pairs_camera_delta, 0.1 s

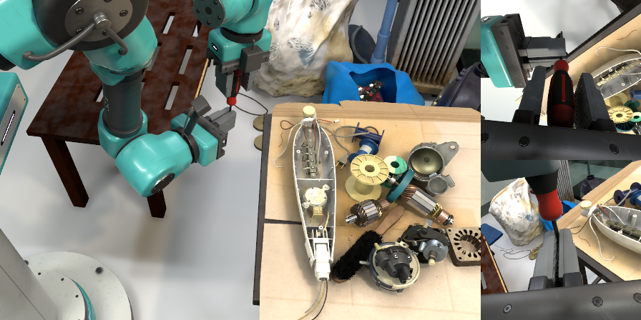R -25 -78 913, 69 -47 55, 72 56 -41, 3. L -11 -138 854, -12 68 72, 84 -31 44, 32. Camera 807, 0 -64 -77

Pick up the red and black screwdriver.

R: position x=+0 y=+0 z=+0 grip=-3 | L: position x=-2 y=+5 z=+6
